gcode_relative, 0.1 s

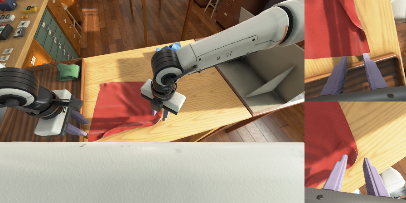R 329 -30 67, 0 0 -100, -52 -85 0, 36. L 274 270 67, -1 0 -100, -99 -11 1, 36. Base. Head 0 60. Camera 137 0 510, 50 0 -87, 0 -100 0

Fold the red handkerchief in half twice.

T1 G91 G1 X1.4 Y-0.4 Z3.7 A0.0 B0.0 C4.1 S36.3
T2 G91 G1 X1.7 Y0.0 Z3.1 A0.0 B0.0 C-0.2 S36.2
